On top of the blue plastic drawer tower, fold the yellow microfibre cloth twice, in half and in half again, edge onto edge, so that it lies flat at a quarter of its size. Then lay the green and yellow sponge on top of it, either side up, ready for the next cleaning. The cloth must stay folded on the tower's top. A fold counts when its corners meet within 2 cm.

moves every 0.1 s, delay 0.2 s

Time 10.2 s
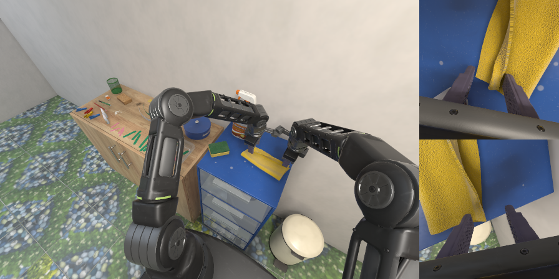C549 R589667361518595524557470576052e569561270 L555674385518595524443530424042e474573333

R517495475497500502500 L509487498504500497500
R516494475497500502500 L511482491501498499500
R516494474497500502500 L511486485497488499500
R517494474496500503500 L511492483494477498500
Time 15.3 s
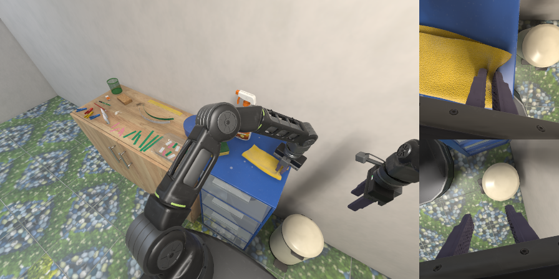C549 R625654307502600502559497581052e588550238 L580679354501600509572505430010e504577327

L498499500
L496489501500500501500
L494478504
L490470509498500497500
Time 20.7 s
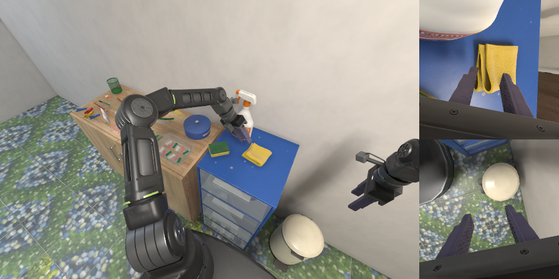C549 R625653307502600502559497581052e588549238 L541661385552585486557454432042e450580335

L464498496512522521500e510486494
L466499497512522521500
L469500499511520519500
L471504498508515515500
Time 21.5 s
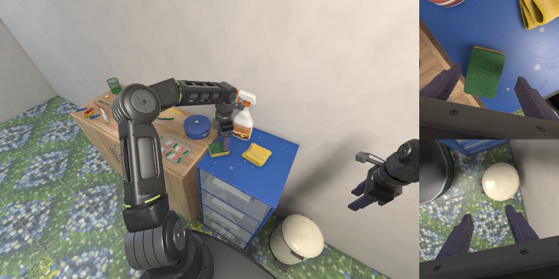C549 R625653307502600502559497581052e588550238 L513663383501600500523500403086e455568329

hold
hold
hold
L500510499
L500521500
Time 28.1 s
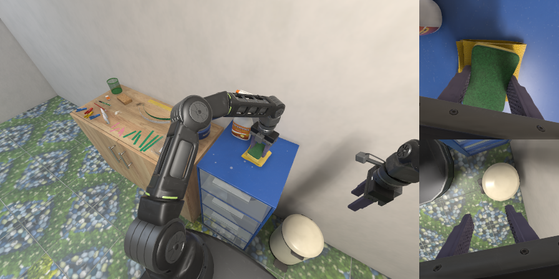C549 R625654307502600502559497581052e588550238 L557672376500600501572501430060e486580336

hold
hold
L499493499
L499482499
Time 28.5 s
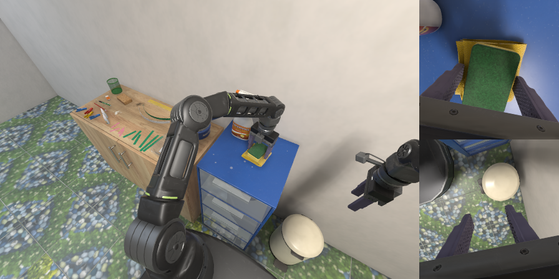C549 R625654307502600502559497581052e588550238 L557672376500600501572501430080e486580336

L497472499
L491466499
L481465498e487478489
L467468496
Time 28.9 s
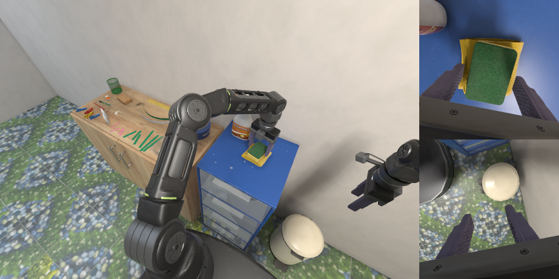C549 R625654307502600502559497581052e588550238 L556665376500600501572501430080e485577334

L460472495
L458475496
L465480496
L474486497
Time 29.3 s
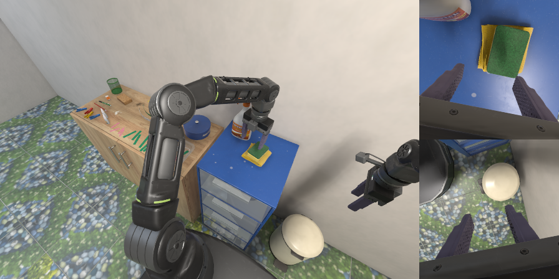C549 R625654307501600502559498581052e588550238 L544651374500600501572501430080e474565328

L484492498
hold
L498499499
hold
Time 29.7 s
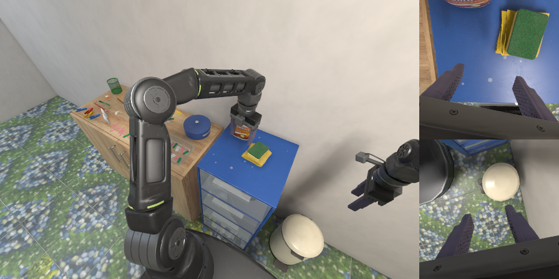C549 R625654307502600502559498581052e588550238 L532645374500600501572501430080e466559323

hold
hold
hold
hold
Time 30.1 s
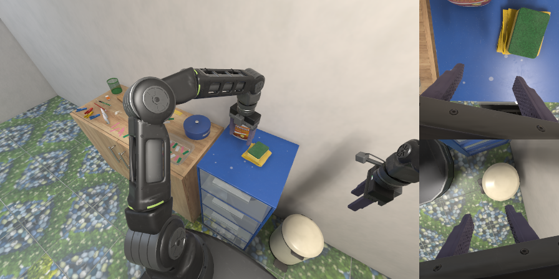C549 R625654307502600502559497581052e588550238 L532645374500600501572501430080e466559323

hold
hold
hold
hold
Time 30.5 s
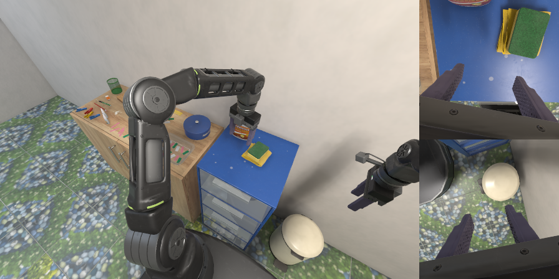C549 R625654307502600502559497581052e588550238 L532645374500600501572501430080e466559323

hold
hold
hold
hold
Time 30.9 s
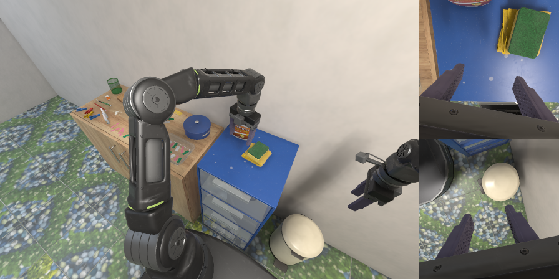C549 R625654307502600502559497581052e588550238 L532645374500600501572501430080e466559323

done
